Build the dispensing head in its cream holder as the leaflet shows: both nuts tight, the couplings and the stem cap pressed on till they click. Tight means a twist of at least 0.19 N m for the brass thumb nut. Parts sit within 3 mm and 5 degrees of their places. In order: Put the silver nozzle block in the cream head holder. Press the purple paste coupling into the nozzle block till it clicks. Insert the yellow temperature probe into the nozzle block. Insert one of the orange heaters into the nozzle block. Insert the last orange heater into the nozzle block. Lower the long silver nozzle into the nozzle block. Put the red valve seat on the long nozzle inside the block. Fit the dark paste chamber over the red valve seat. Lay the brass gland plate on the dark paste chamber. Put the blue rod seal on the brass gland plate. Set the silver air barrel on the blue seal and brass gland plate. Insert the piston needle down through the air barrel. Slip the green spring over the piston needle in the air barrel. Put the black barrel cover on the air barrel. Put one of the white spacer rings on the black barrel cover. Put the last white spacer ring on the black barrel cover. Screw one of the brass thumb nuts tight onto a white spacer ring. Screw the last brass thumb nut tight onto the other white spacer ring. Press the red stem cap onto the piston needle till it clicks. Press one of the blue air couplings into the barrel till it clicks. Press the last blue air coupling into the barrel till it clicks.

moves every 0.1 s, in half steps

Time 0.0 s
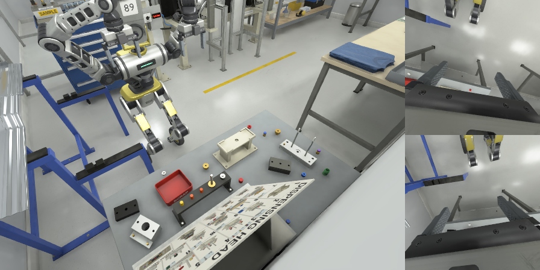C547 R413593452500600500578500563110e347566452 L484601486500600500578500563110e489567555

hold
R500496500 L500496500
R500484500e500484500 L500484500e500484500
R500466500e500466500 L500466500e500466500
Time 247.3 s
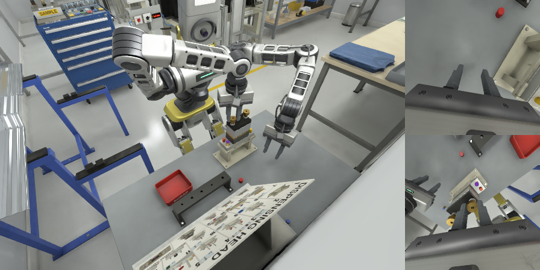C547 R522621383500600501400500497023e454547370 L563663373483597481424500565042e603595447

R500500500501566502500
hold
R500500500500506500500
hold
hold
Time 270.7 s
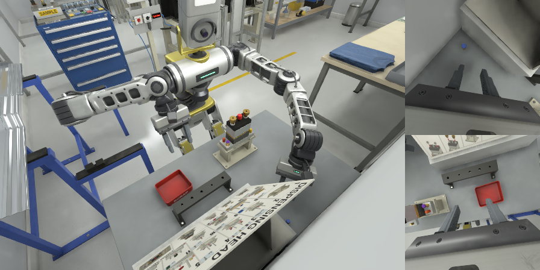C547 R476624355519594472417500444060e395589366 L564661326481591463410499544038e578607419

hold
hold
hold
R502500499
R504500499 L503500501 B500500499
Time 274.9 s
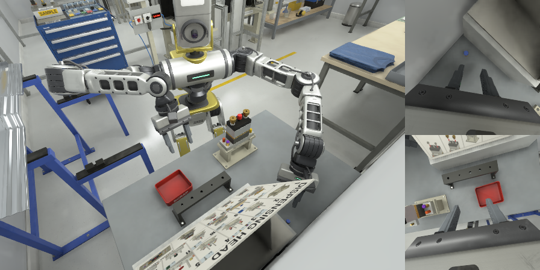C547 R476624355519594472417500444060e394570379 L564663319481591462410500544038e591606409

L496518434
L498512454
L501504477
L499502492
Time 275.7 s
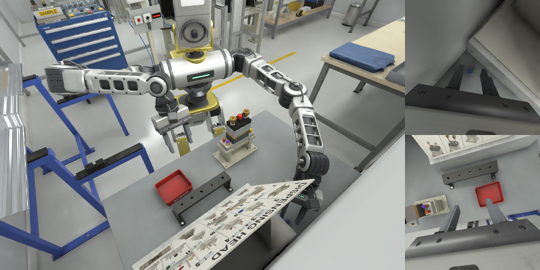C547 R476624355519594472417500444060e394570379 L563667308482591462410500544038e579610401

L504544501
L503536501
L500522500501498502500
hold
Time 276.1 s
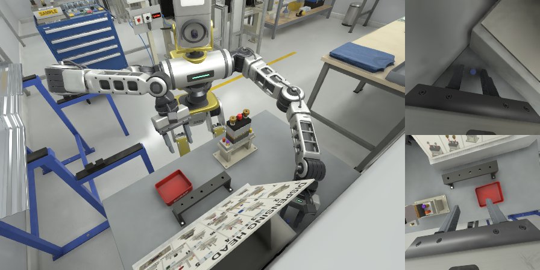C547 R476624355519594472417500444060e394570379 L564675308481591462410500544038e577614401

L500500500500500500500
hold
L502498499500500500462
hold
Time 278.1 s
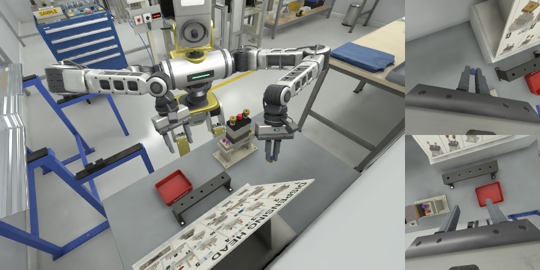C547 R476624355519594472417500444060e394570379 L551634349501590457400500497013e601586424

L449428564503476501500
L449428564502478499500
L450428566502478499500e473442500
L448430567502476499500e466438500
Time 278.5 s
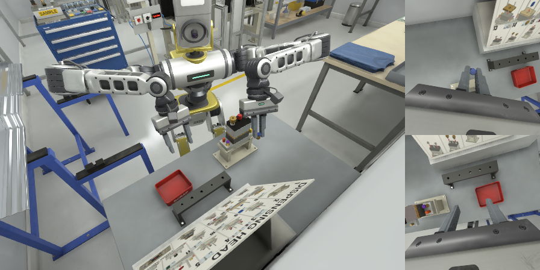C547 R476624355519594472417500444060e394570379 L540619363508590458402500480013e597576424

L446432568500476500500e462440499
L445442572500474500500e458442499
L443450577503474501500e453440498
L438468581503472501500
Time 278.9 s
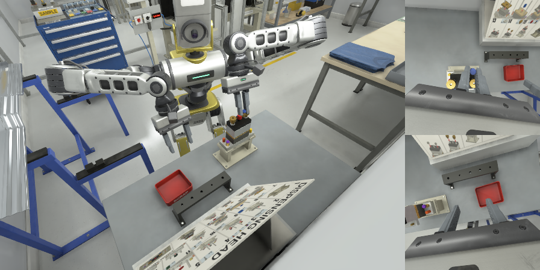C547 R476624355519594472417500444060e394570379 L530608376515590460407499464013e589563424

L436486583502470499500
L443520577502474499500
L451554564502478499500
L467582542501486502500
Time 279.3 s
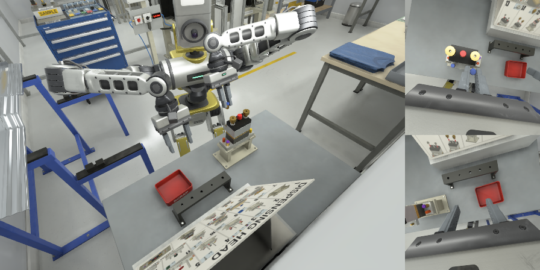C547 R476624355519594472417500444060e394570378 L517612392523590464415500447013e576554421

L483596520501494502500
L496586508
L499562503
L498534501500500500500
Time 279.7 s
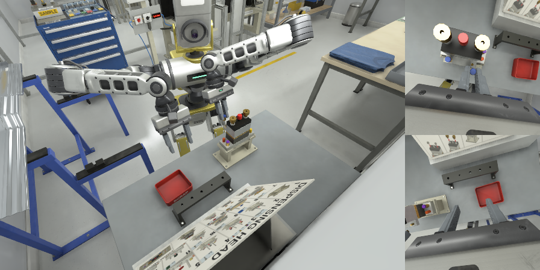C547 R476624355519594472417500444060e394570378 L515630395523591465417500444013e572558414

L498514501
L500502500
hold
hold
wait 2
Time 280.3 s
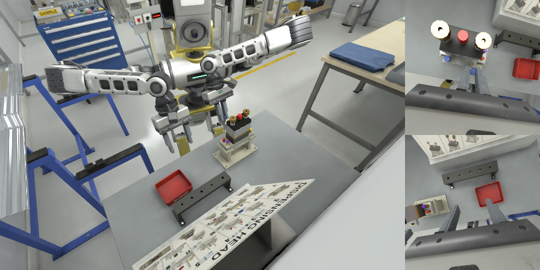C547 R476624355519594472417500444060e394570379 L515631394523591465417500444013e571559413

L499500498
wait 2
L506500492
L510502486e511500507
L512504486
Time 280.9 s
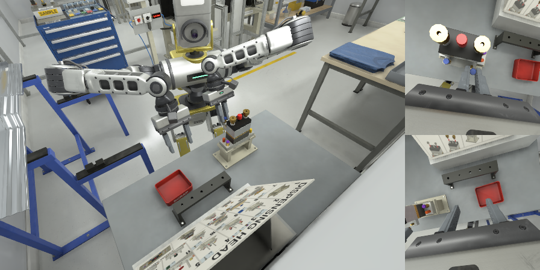C547 R476624355519594472417500444060e394570379 L516631393523591465417500444013e572559414

L507504489
L505504494
L503504497
L502506499
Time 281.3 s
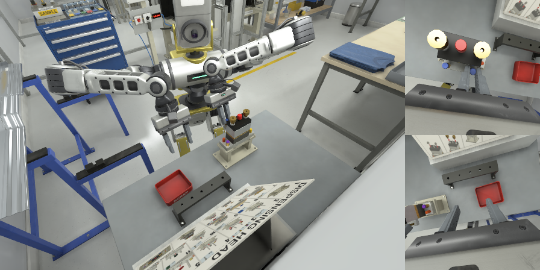C547 R476624355519594472417500444060e394570379 L518632391523591465417500444013e573560414

L500506500
L500508500
L500510500
L500510500
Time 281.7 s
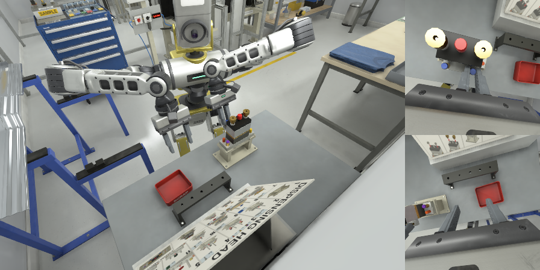C547 R476624355519594472417500444060e394570379 L518633391524591465417500444013e573560413

L499512498
hold
hold
hold
L499512498
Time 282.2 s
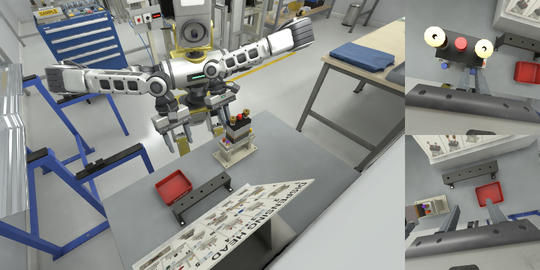C547 R476624355519594472417500444060e394570379 L518634391524590465417500444013e573560413

L499518498
L499520498
L501520496
L501514496
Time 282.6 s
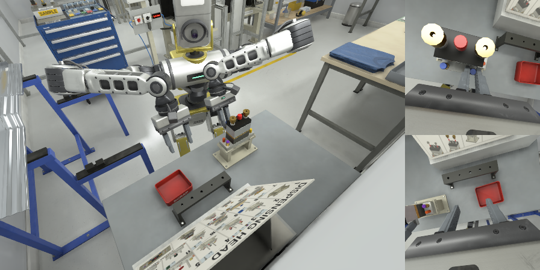C547 R476624355519594472417500444060e394570379 L518636391524590464417500444013e572561412

hold
L499508498
L499504498
hold
hold
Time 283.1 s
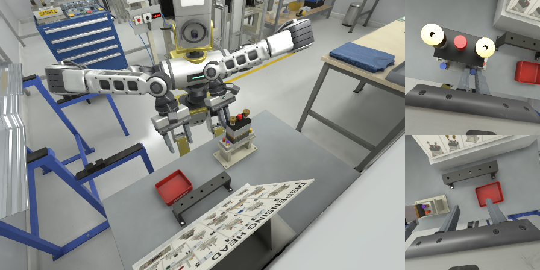C547 R476624355519594472417500444060e394571379 L518636391524590465417500444013e572561412

L499498498501500502509
L499494498
L499494498500500500509
L497494499498500501509
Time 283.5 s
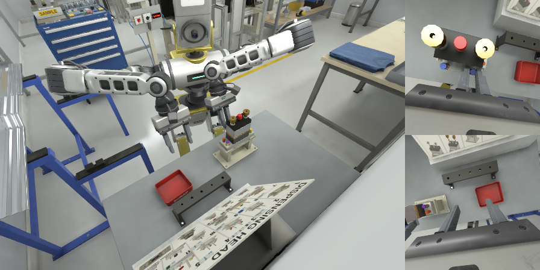C547 R476624355519594472417500444060e394570379 L518635391523591465417500444014e573561413

L498496501498500501509
hold
hold
hold
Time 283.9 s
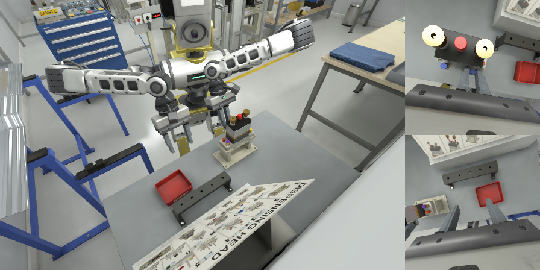C547 R476624355519594472417500444060e394570379 L518635391523591465417499444014e573561413

L498500501500500500510
L498500501500500500505
L500490500
L502470499
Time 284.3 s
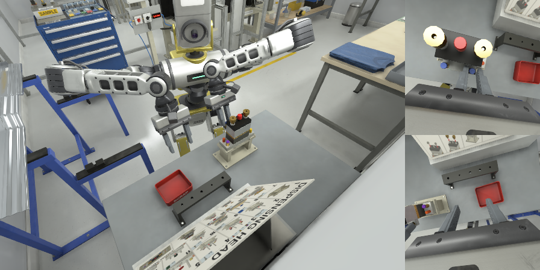C547 R476624355519594472417500444060e394570379 L517633391523591465417499444019e573560413

L502444499
L500420500
L511406501
L530404503502500499500
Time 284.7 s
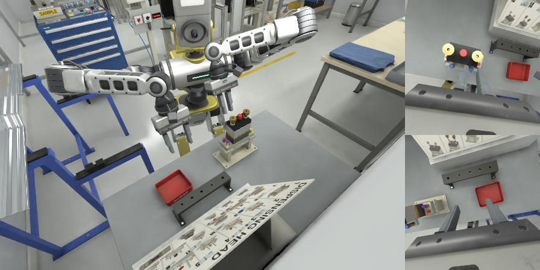C547 R476624355519594472417500444060e394570379 L518618391523591465417499444019e576556420

L558428505503500501500
L588468508503500501500
L606500508505500503540
L610516509505500503540e591556570
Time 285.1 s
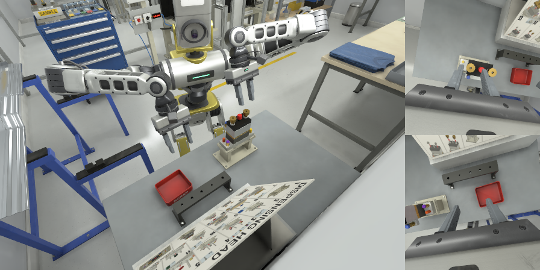C547 R476624355520594472417500444060e394571379 L538610393521592467417499444055e592561432

L608524510504500501520e583560576
L608526510504500501500e571566578
L608526510504498501500e561570579
L608530510504498501500e551572582
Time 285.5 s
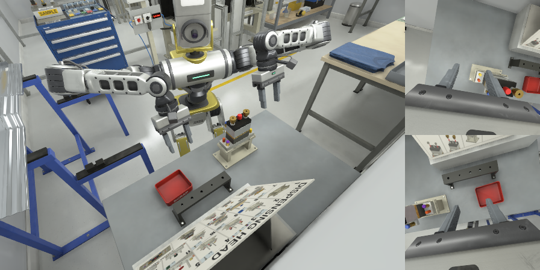C547 R476624355520594472417500444060e394570379 L561615396520593470417499444060e608575449

L593538508503500501500
L567550506503500501500
L539542502
L515520500
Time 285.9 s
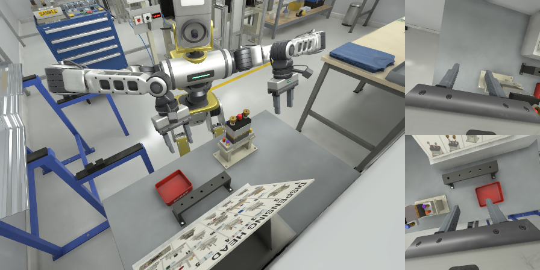C547 R476624355519594472417500444060e394570379 L574624397519594472417499444060e614587462

L504504499
L500500500
hold
hold
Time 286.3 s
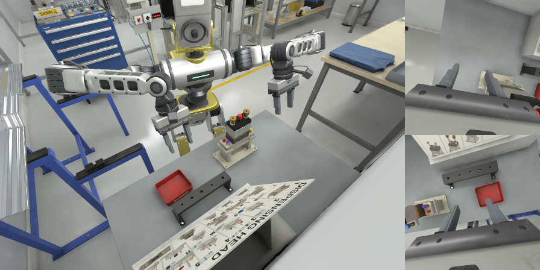C547 R476624355519594472417500444060e394570379 L574624397519594471417500444060e614588462

hold
hold
hold
hold
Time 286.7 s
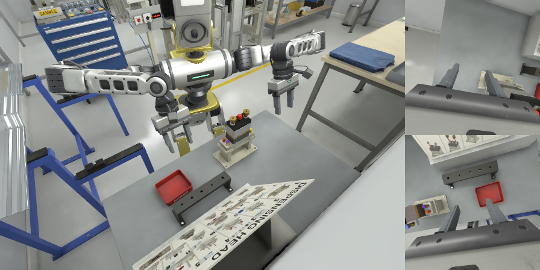C547 R476624355519594472417500444060e394570379 L574624397519594471417500444060e614588462

done
